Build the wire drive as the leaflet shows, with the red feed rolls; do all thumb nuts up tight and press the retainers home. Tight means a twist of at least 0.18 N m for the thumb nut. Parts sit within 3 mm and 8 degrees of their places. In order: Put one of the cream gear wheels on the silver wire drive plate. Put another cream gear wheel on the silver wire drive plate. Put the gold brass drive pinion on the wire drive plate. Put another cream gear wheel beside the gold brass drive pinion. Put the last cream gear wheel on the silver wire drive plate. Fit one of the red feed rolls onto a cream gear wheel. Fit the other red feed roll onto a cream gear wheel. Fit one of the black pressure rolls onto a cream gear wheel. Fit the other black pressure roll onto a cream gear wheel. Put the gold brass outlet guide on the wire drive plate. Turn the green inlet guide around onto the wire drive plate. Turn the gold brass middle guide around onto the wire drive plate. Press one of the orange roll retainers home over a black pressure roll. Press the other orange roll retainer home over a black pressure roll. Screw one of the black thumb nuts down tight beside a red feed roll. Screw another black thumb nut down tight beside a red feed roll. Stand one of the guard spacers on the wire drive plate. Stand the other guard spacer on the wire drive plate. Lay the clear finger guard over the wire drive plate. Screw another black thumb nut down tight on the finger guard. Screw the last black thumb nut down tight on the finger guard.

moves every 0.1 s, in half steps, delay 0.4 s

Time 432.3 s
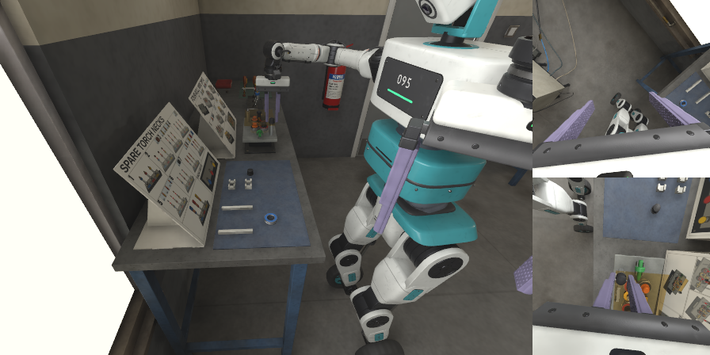C536 R505602492498600500400498492029e570544529 L548559294499600500416499555128e608524259

R500500500500400500500
R500500500500412500500
R500500500500426500500e498494501
R500500500500444500500
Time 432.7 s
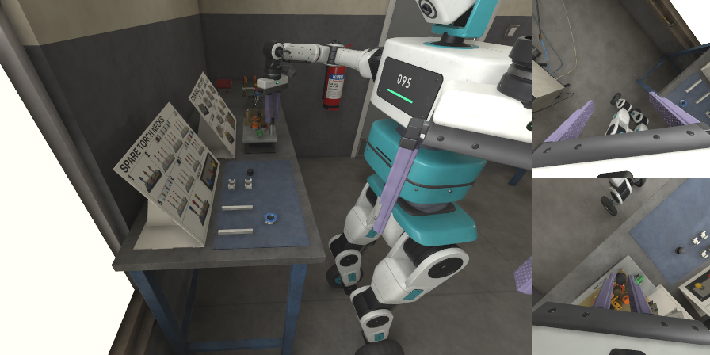C536 R505603492499600499435499424029e570545529 L548559294499600500416499555128e608524259

R500498500500462500500
R500500500500482500500
R500500500500494500500
hold
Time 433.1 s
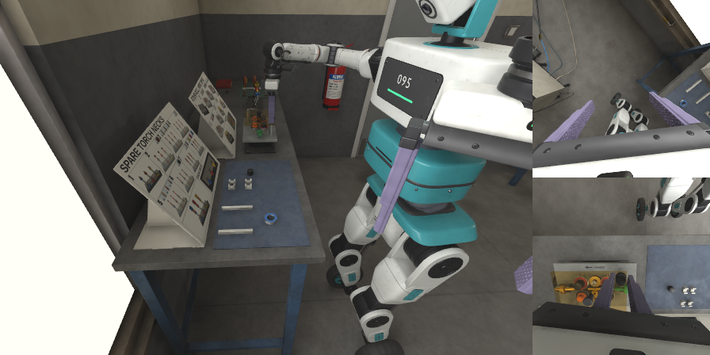C536 R505603492500600499496499400029e570544529 L548559294499600500416499555128e608524259

R500500500500500500492
hold
hold
hold
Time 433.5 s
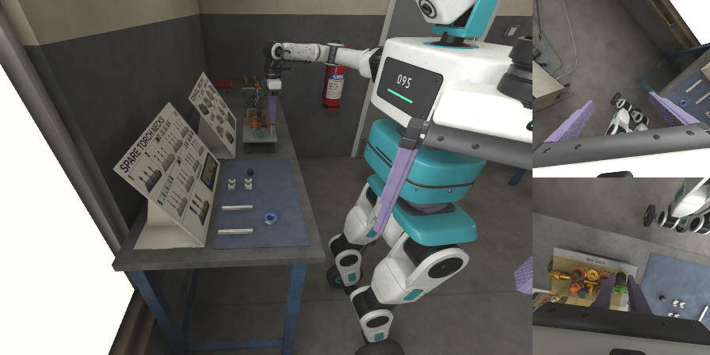C536 R505603493500600499514499401029e570544529 L548559294499600500416499555128e608524259

R499500498500500500492
hold
hold
hold
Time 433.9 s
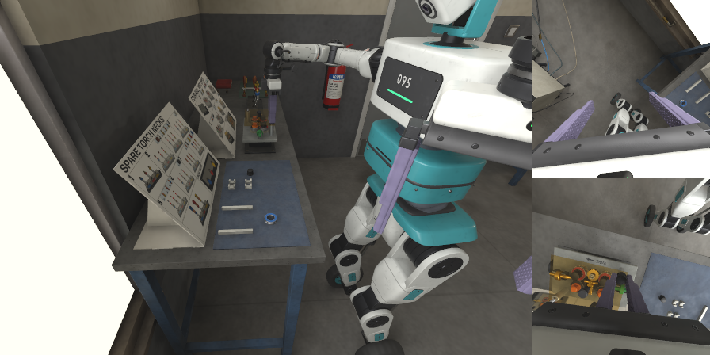C536 R505603493500600499514499401022e570544529 L548559294499600500416499555128e608524259

R500502500500516500500
R500502500500534500500
R500502500500554500500
R500502500500572500500
R500502500500588500500
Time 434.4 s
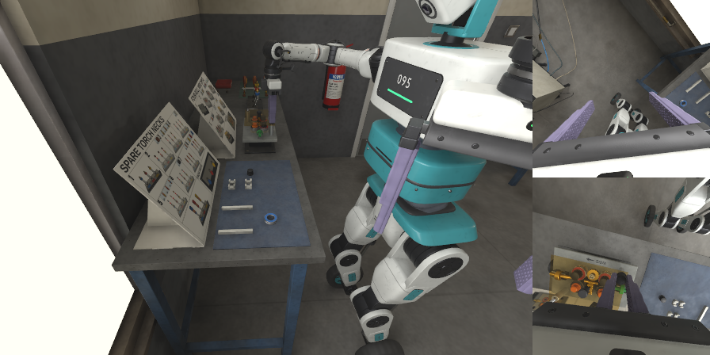C536 R505603493500600499513499401022e570544529 L548559294499600500416499555128e608524259

R500502500500598500500
R500502500500602500500
R500504500500604500500
R500504500500604500500
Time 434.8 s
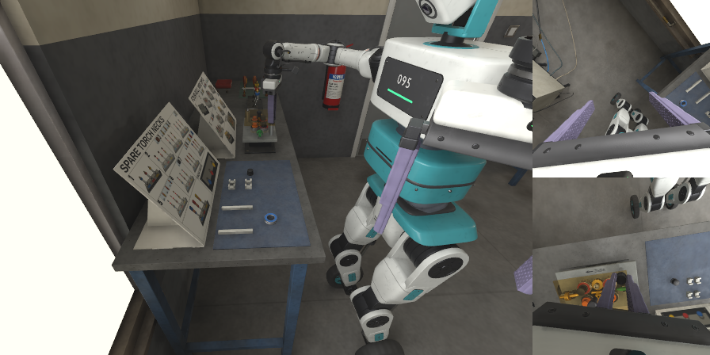C536 R505603493499600499468499405022e570544529 L548559294499600500416499555128e608524259

R502504499500604500500
R499502498500604500500
R499502498500602500500
R499502498500602500500
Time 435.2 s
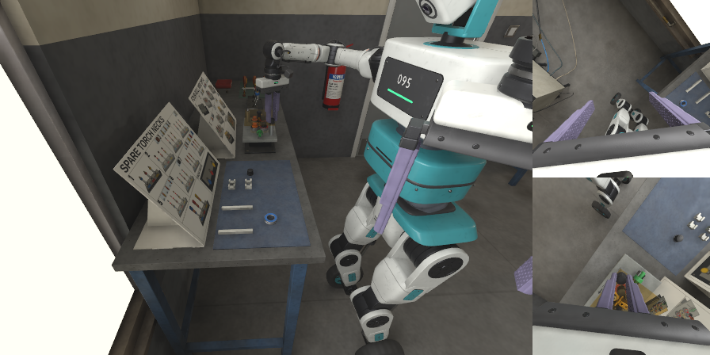C536 R505603493499600500411499455022e570544529 L548559294499600500416499555128e608524259

R499502498498604501500
R499502498498604501500
R499502498500604500500
R499502498500604500500e498494501
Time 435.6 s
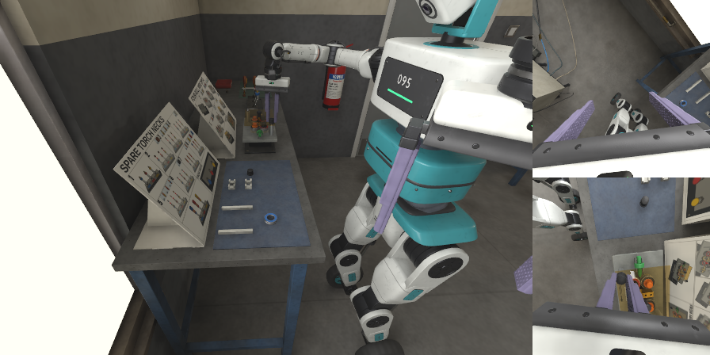C536 R505603492499600501405499530022e570545529 L548559294499600500416499555128e608524259

R499502498498604501500
R499502498498604501500
R499502498500602500500
R499502498500602500500
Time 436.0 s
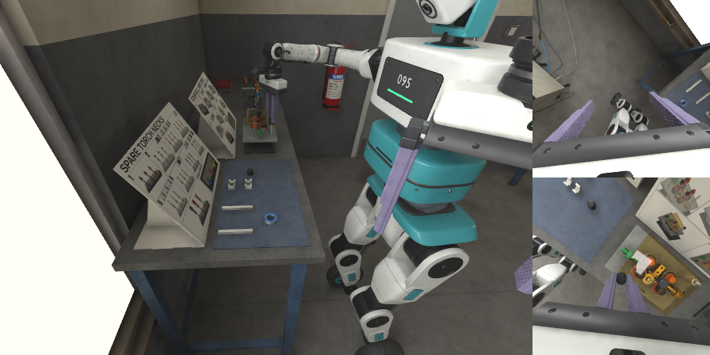C536 R505603492500600502454499589022e570545529 L548559294499600500416499555128e608524259

R499502498500604500500
R499502498500604500500
R497502500500604500500
R497502500500604500500
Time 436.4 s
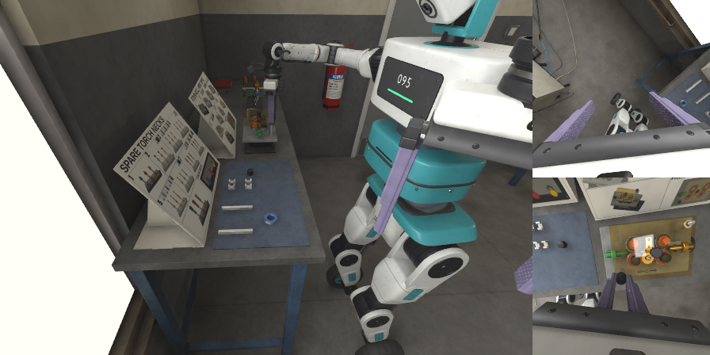C536 R505603492501600501529499596022e570544529 L548559294499600500416499555128e608524259

R497502500500604500500
R498502501500604500500
R500502500500600500500
R500502500500588500500
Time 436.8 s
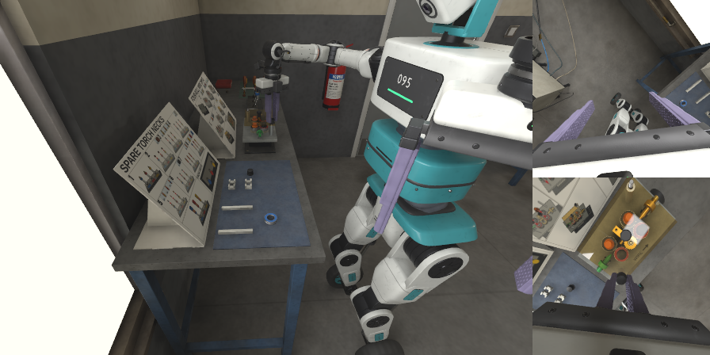C536 R505603492502600500588498547022e570544529 L548559294499600500416499555128e608524259

R499502498500574500500
R499500498500556500500
R500500500500538500500
R500500500500520500500
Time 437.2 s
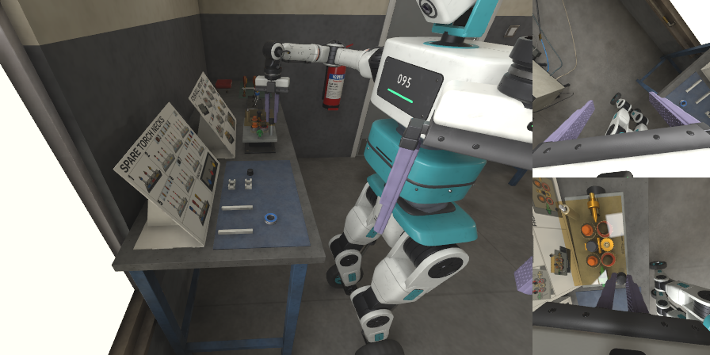C536 R505603492501600499597499474022e570544529 L548559294499600500416499555128e608524259

hold
hold
hold
R500502500500500500514
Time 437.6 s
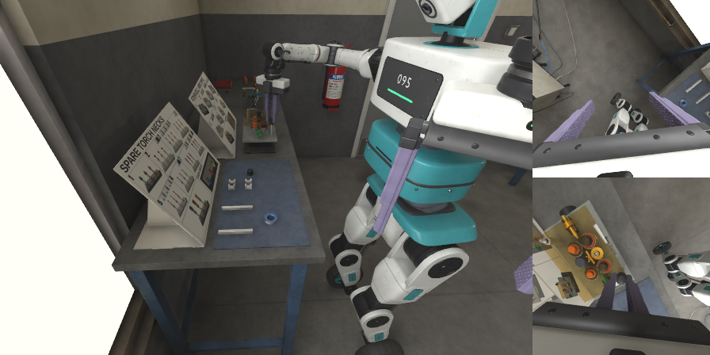C536 R505603493501600499581499441022e570545529 L548559294499600500416499555128e608524259

R500502500500500500507
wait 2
R500500500500498500500
R500498500500484500500
R500498500500468500500
R500500500500448500500
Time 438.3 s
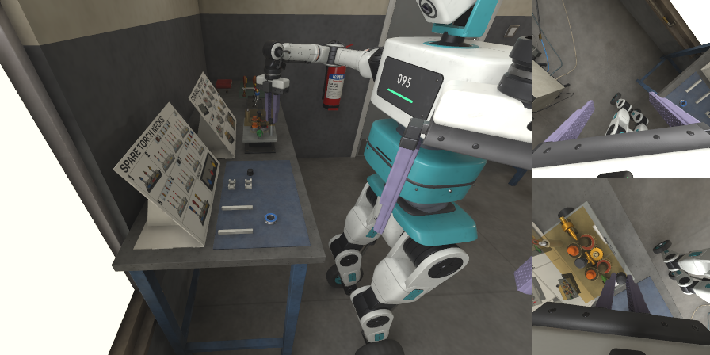C536 R505603493501600499580499440034e570545529 L548559294499600500416499555128e608524259

R498502501500428500500
R498500501500412500500
R500500500500402500500
R500500500501398502500e501492502
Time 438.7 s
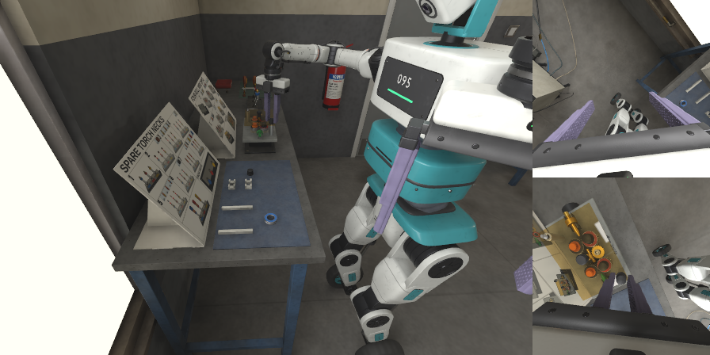C536 R505603492501600499586498450029e570545529 L548559294499600500416499555128e608524259

R500500500501396502500
R500498500500396500500
R500500500499396498500
R500500500500398500500
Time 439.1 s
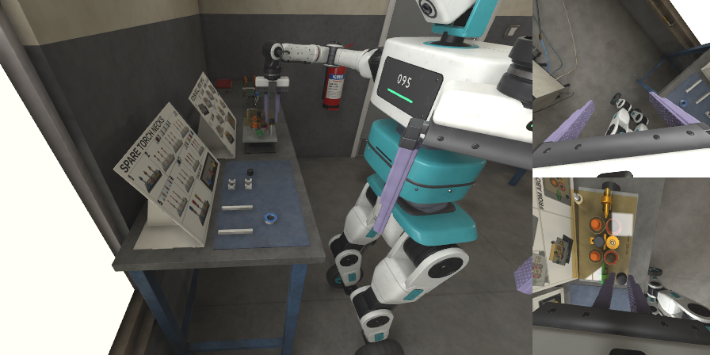C536 R505603492502600500599498510029e570545529 L548559294499600500416499555128e608524259

R500500500500398500500
R500500500500396500500
R500500500500396500500
R500500500500396500500
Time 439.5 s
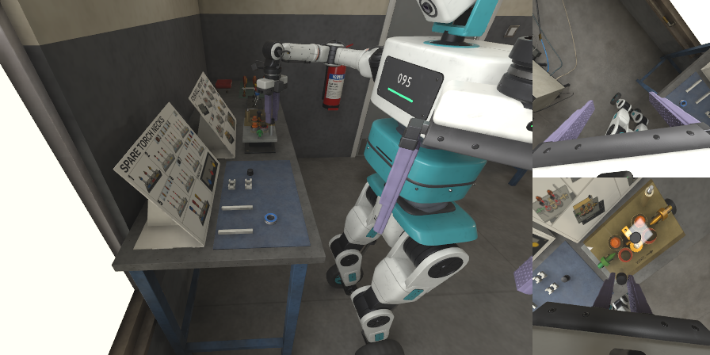C536 R505603492501600501563498578029e570544529 L548559294499600500416499555128e608524259

R500500500500396500500
R502500499500398500500
R502500499500398500500
R500500500499396498500
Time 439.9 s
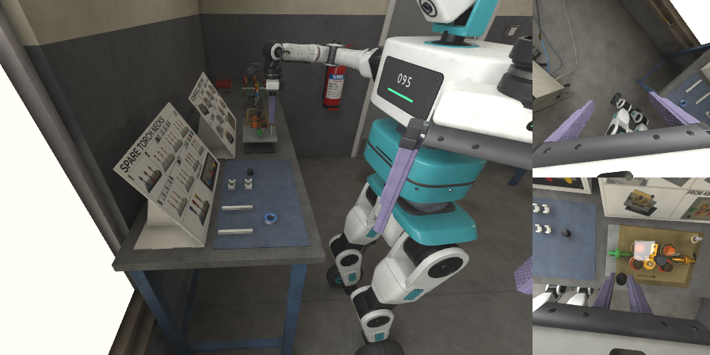C536 R505603492500600502491498600029e570544529 L548559294499600500416499555128e608524259

R500500500499396498500
R500500500500396500500
R501500502500398500500
R500500503500398500500
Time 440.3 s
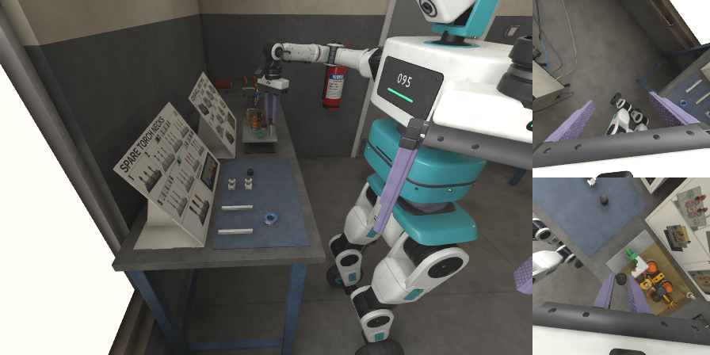C536 R505603492499600501424498564029e570544529 L548559294499600500416499555128e608524259

R498500501500396500500
R500500500500396500500
R502500499500396500500
R500500500500396500500e500494503
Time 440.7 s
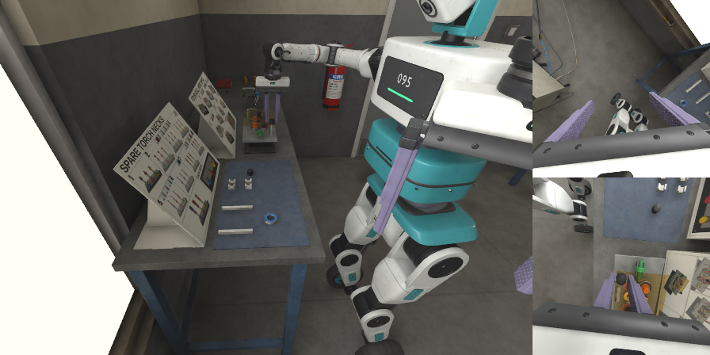C536 R505603492499600500400499492029e570545529 L548559294499600500416499555128e608524259

R499500498500400500500e498494501
R499498498500412500500
R500500500500426500500
R500500500500444500500
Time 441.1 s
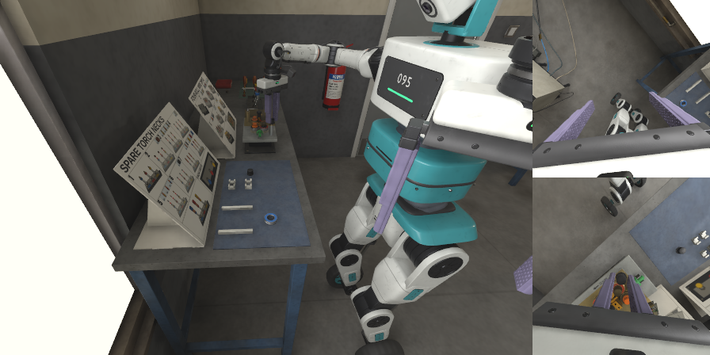C536 R505603493499600499435499424029e570545529 L548559294499600500416499555128e608524259

R500502500500462500500
R500502500500482500500
R500500500500494500500
hold
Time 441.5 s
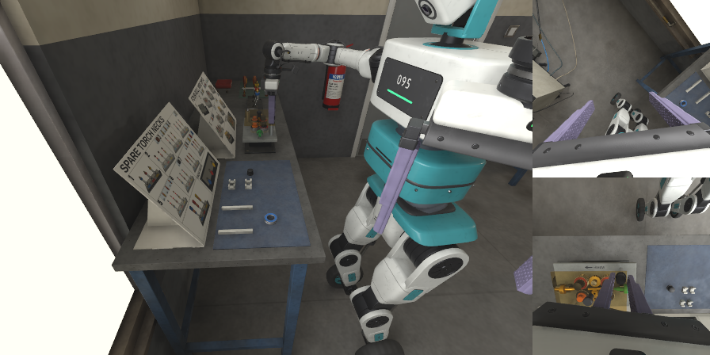C536 R505603493500600498496498400029e570544529 L548559294499600500416499555128e607524259

R500500500500500500492
hold
hold
hold
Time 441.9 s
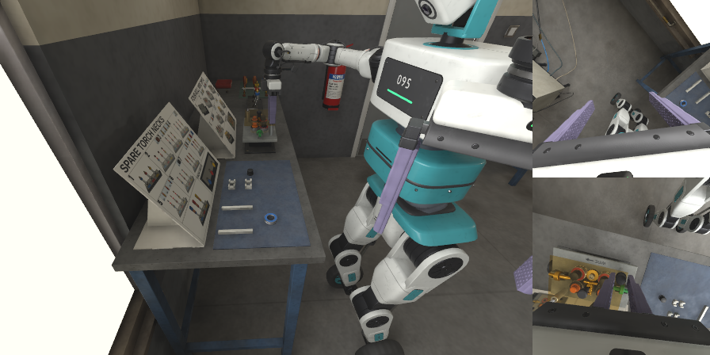C536 R505603493500600498514498401029e570544529 L548559294499600500416499555128e607524259

R500500500500500500492
hold
hold
hold
